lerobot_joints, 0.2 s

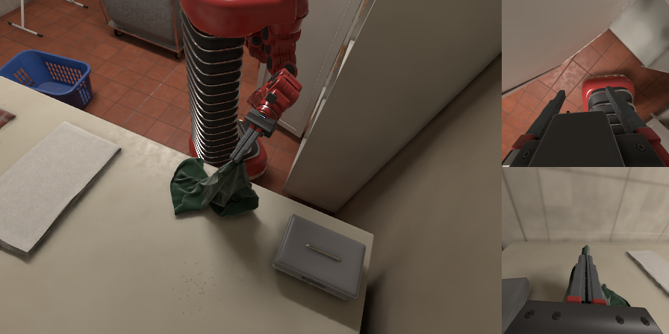R joints 94 20 31 27 11 -34 -153, -278 -690 1183, -80 -55 -24, -57 82 0, 2. L joints -6 4 -34 36 -88 -39 -50, 407 169 697, 0 0 -100, 0 -100 0, 80. Torso joints 566. Camera -451 -1032 1750, 29 45 -84, 92 -38 12
{"right_j1.pos": 93.6, "right_j2.pos": 19.8, "right_j3.pos": 30.6, "right_j4.pos": 26.8, "right_j5.pos": 11.4, "right_j6.pos": -33.7, "right_j7.pos": -152.6, "right_grip.pos": 2, "left_j1.pos": -5.8, "left_j2.pos": 4.4, "left_j3.pos": -33.9, "left_j4.pos": 35.9, "left_j5.pos": -87.9, "left_j6.pos": -38.5, "left_j7.pos": -49.8, "left_grip.pos": 100, "t1.pos": 566.5}

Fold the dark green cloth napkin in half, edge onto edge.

{"right_j1.pos": 93.6, "right_j2.pos": 19.8, "right_j3.pos": 30.6, "right_j4.pos": 26.8, "right_j5.pos": 11.3, "right_j6.pos": -33.7, "right_j7.pos": -152.6, "right_grip.pos": 4, "left_j1.pos": -5.8, "left_j2.pos": 4.4, "left_j3.pos": -33.9, "left_j4.pos": 35.9, "left_j5.pos": -87.9, "left_j6.pos": -38.5, "left_j7.pos": -49.8, "left_grip.pos": 100, "t1.pos": 566.5}
